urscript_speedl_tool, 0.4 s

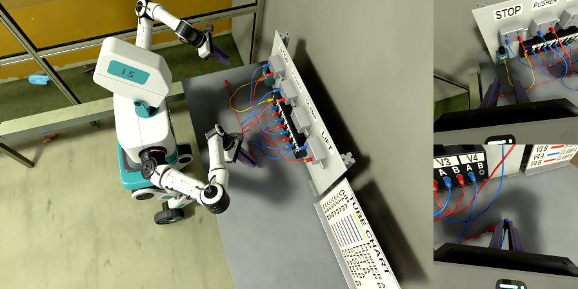R 120 1205 495, 63 74 -22, -32 0 -95, 14. L 13 1012 939, 67 74 6, 9 0 -100, 34. Base. Camera 2109, -3 90 44, 100 3 0

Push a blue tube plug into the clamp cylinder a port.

speedl(in_tool([0.019, -0.018, -0.080, 0.05, 0.00, -0.03]), a=5) # right
rq_move(254) # right
speedl(in_tool([0.000, 0.000, 0.000, 0.00, 0.00, 0.00]), a=5) # left
rq_move(188) # left
set_base([0.000, 0.000, 0.000])
